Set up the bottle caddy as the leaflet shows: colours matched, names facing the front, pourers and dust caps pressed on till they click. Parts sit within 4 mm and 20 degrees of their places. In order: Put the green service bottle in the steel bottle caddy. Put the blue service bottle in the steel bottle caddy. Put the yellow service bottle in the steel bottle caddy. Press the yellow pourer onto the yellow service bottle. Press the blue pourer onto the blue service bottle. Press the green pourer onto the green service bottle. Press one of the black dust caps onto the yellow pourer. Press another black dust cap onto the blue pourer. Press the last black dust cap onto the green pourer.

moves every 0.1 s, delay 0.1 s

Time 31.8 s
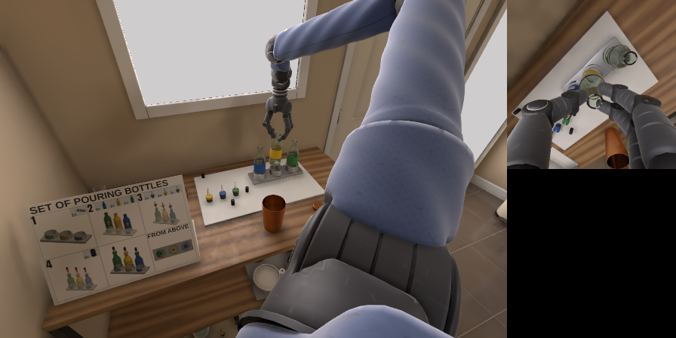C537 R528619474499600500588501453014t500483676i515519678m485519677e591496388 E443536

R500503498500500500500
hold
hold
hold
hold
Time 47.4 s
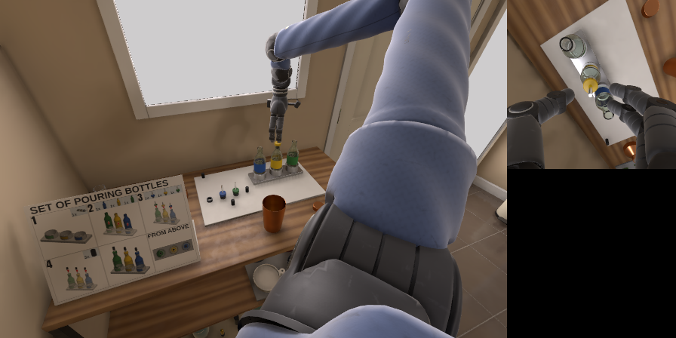C537 R527615473499600500478500402054t500461677i515538678m485538678e591495387 E443536

R469497484500497500500
R464503480499497500500
R461507476500498500500
R460512474500498500500
R459516472500498501500
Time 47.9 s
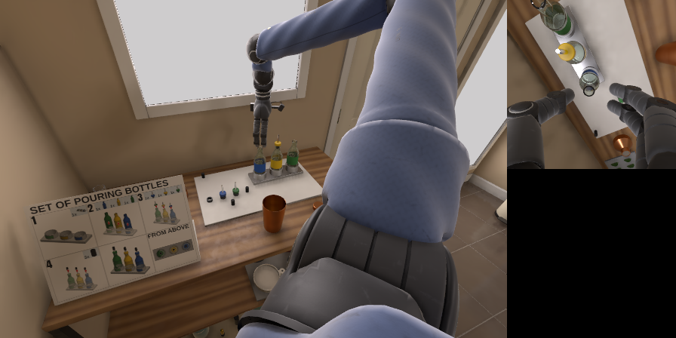C537 R509617463500600500482500402054t500461677i515538678m485538678e586494390 E443536

R459520471500498501500
R460523470500498501500
R461525469
R462527469
R465528470500499501500
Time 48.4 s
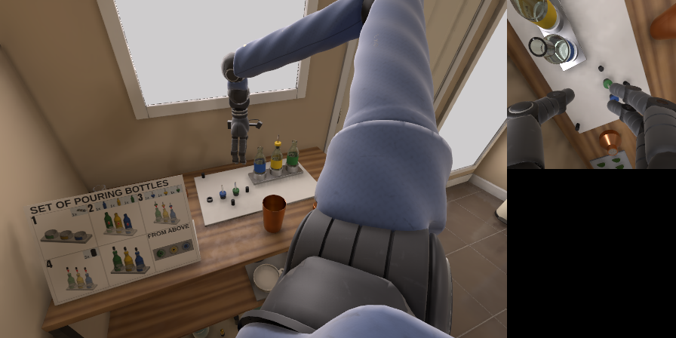C537 R487630448500600500485500401055t500461677i515538678m485538678e576498397 E443536

R468528472
R471525474
R474523476
R479519480
R485514485
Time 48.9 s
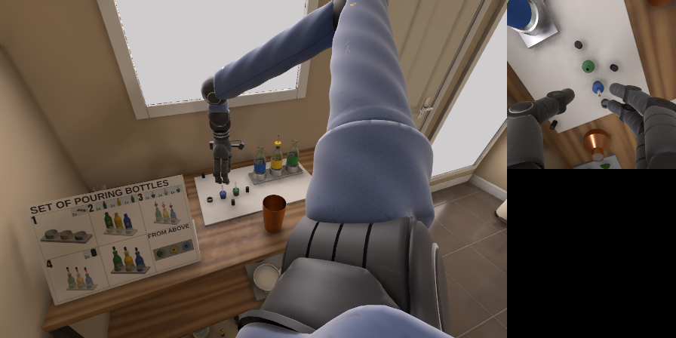C537 R471645434500600500486500401055t500461677i515538678m485538678e562502403 E443536

R492507491
hold
hold
hold
hold
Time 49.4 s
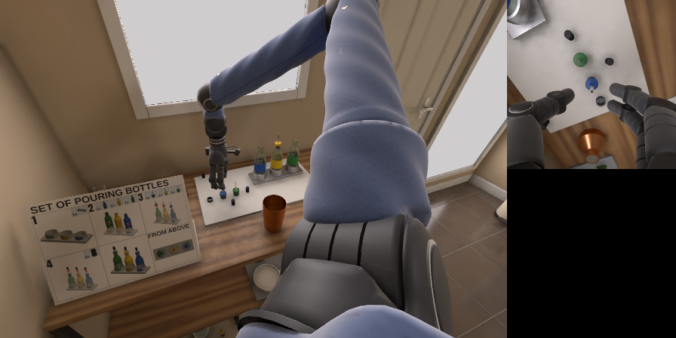C537 R468648432499600500486500401055t500461677i515538678m485538678e558503404 E443536

hold
R501498499
hold
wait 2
R500510499t500505500i500496500m500496500
R500521500500500499500
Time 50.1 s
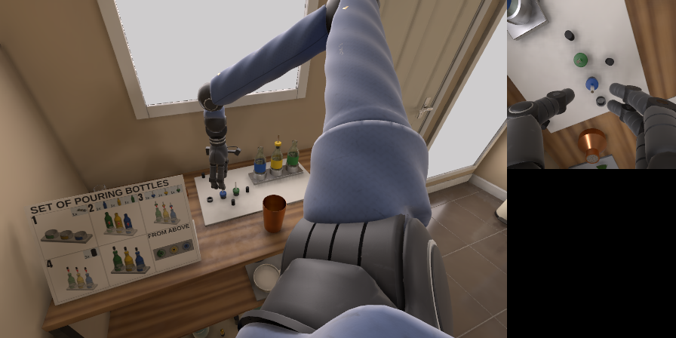C537 R468648432499600500486500401055t500461677i515538678m485538678e558504404 E443536

R500527500t500505500m500495500
R500527499t500505500i500496500m500496500
R501522498t500505500i500496500m500496500
R501515498t500505500i500496500m500496500
R500508498t500505500i500496500m500496500
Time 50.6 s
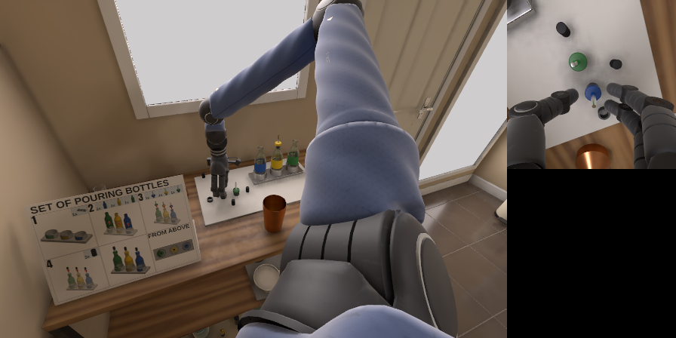C537 R468661432501600500486500401041t500468677i515532678m485532678e552509408 E443536

R500504498t500505500i500496500m500496500
Rt500505500i500496500m500496500
Rt500505500i500496500m500496500
Rt500505500i500496500m500496500
Rt500505500i500496500m500496500
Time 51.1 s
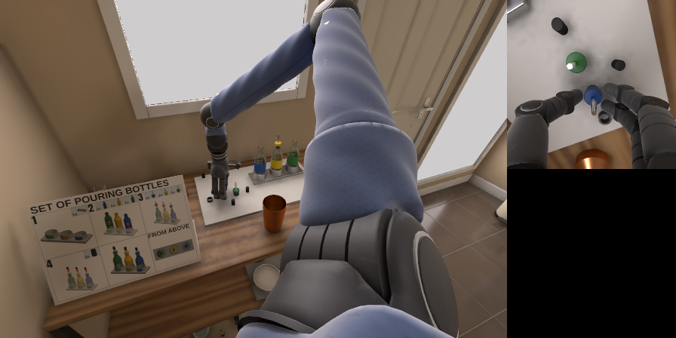C537 R468664432500600500486500401028t500476676i515527678m485526678e552510408 E443536

Rt500505500i500496500m500496500
Rt500500501i500496500m500496500
Rt500499500i500496501m500501500
Ri500496500
R500495499t500502499i500501500m500499500
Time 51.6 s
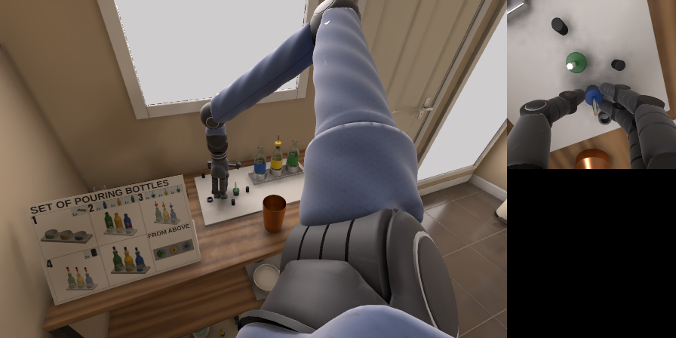C537 R468664432500600500486500401022t500478677i515522678m485523678e552510408 E443536

R500490499t500510497i500497498m500494498
R500483499t500514495i500493497m500490497
R501476499500499500500t500511496m500492498
R507471504500496500500t500511496i500491497m500490497
R513467510500492500500t500513495i500489497m500489497
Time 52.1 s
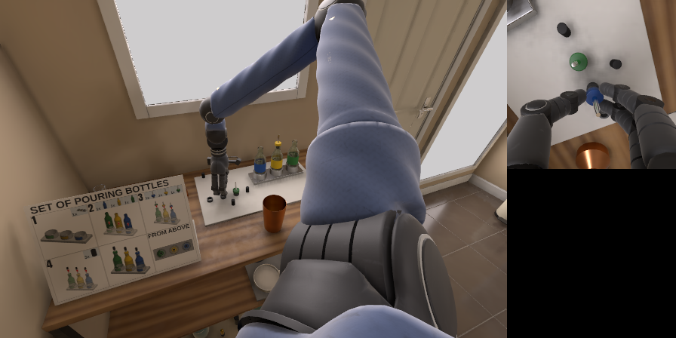C537 R468658432500600500487500401018t500481676i515521678m485523678e554508407 E443536

R519464516500489500500t500515494i500488496m500487496
R524462520500486500500t500516493i500487495m500486495
R528460523500484500500t500518492i500486495m500485495
R531461524500482499500
R533462526500481499500
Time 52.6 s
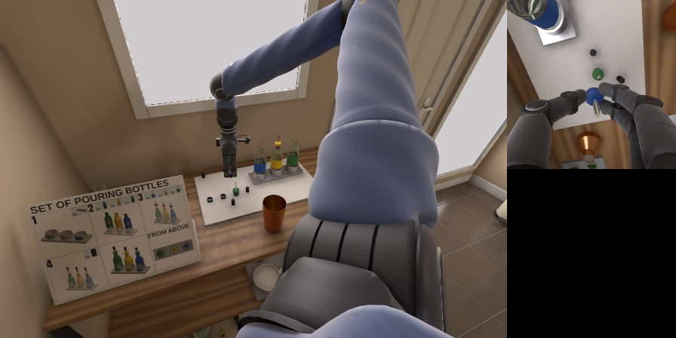C537 R479640442499600500508500400017t500482676i515520677m485522678e568500400 E443536

R534463527500481499500
R535466527500481499500
R535469526500481499500
R533474525500483499500
R530479523501485499500
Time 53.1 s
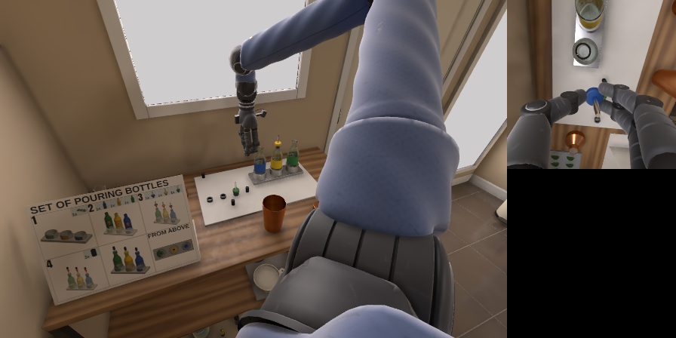C537 R497622456499600499543500410017t500482676i515520677m485522678e576490392 E443536

R526486519501487499500
R520492514500490500500
R511499507500495500500
R504504501
R501503499
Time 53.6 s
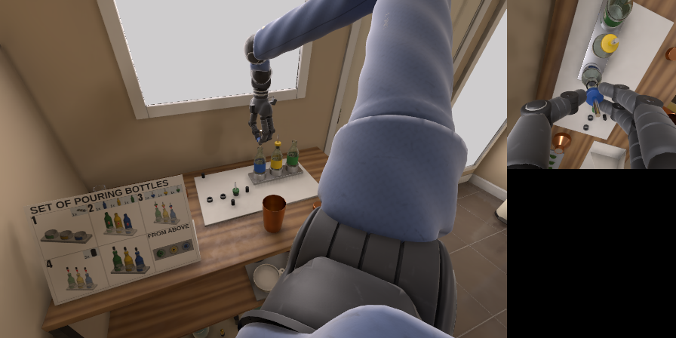C537 R509616466499600499560500420017t500482676i515520677m485522678e577485389 E443536

hold
hold
hold
hold
hold
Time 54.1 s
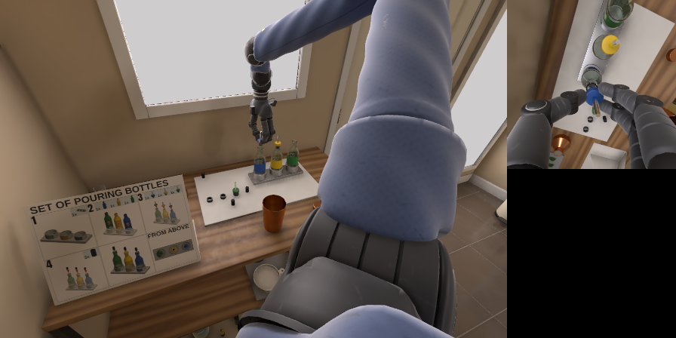C537 R509617466500600499560500420017t500482676i515520677m485522678e577486389 E443536

R499501499
R499503499
R499503499
R500503499
R500503498
R501504498
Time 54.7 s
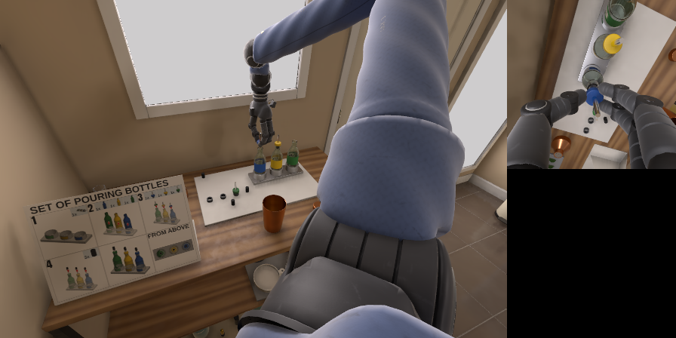C537 R508619467500600499560500420017t500482676i515520677m485522678e577487390 E443536

R500504498
R500504498
R500504498
R501504498
R501504499
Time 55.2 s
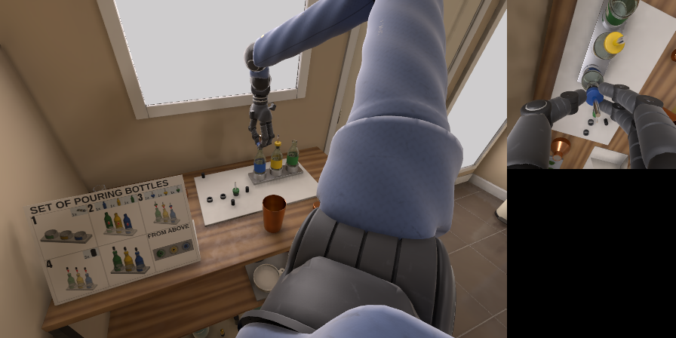C537 R508623466500600499560500420017t500482676i515520677m485522678e577489391 E443536

R500503499
R500503498
R500504498
R500504498
R501506498
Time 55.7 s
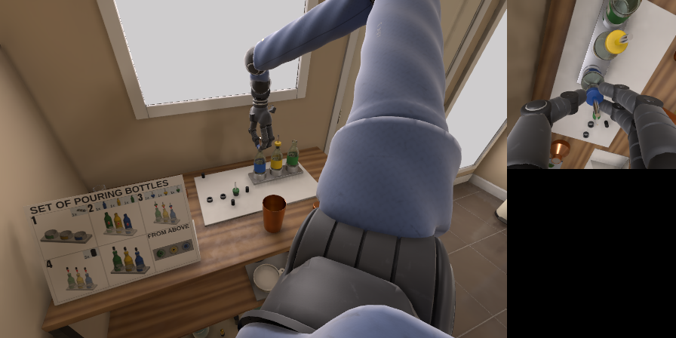C537 R508625467500600499560500420017t500482676i515520677m485522678e577490392 E443536

R501507498t500517493m500484494
R500498499
hold
hold
R501499497
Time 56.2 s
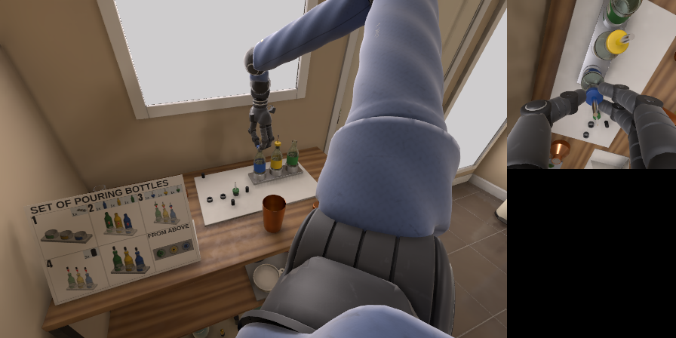C537 R508625467500600499560499420017t500481676i515519677m485521677e576490392 E443536

R501499497
hold
hold
R500497498
R501495498
R501494498
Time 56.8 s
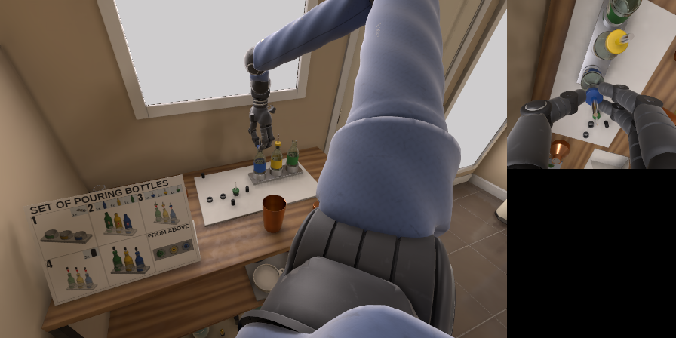C537 R508625467500600499560499420017t500481676i515519677m485521677e576490392 E443536

hold
hold
hold
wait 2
R500499499t500514495i500490497m500489497
R500500498t500505498i500497499m500496499
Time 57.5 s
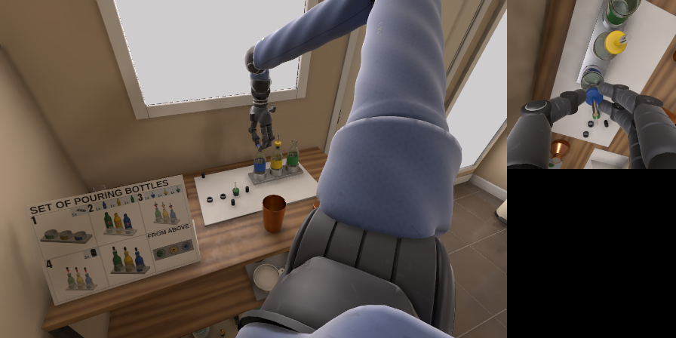C537 R509624466500600499560500420017t500481676i515519677m485521677e577490391 E443536

R500500498t500499500i500501500m500501500
Rt500498500i500502500m500502500
Rt500497500i500503500m500503500
R500497498t500496500i500504500m500504500
R500493498t500486499i500514500m500513500
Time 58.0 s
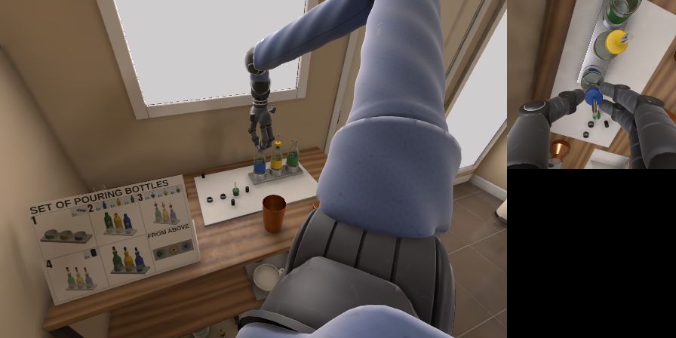C537 R508625466500600499560500420022t500478677i515522677m485523677e577490392 E443536

R501488498t500484500i500516501m500515501
R501481499i500512501m500511501
R499478497
R494484491500499500500i500502500m500501500
R490495485
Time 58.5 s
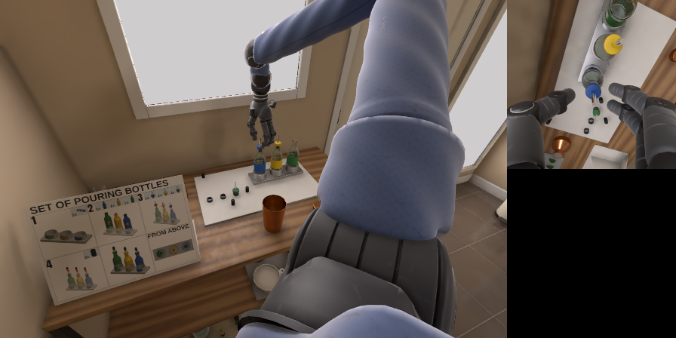C537 R508619466500600500560500420053t500462677i515537678m485538678e577486389 E443536

R485508479500499500500
R480517474500498500500
R476525471500497500500
R474529470500498500500
R474532470500498500500
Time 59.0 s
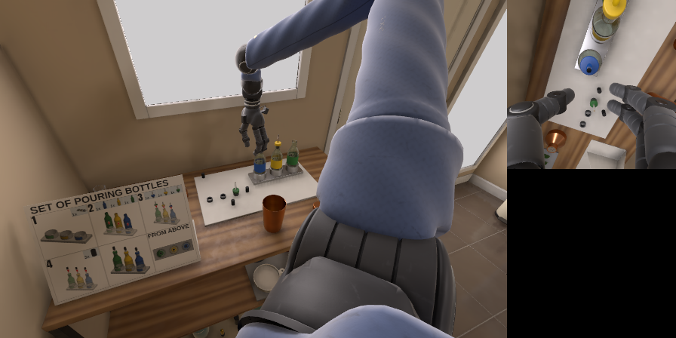C537 R499624456500600500563500422054t500461677i515538678m485538678e575488391 E443536

R474533470500497500500
R476532472500497501500
R478530474500498501500
R482525478500499501500
R485519482500499501500
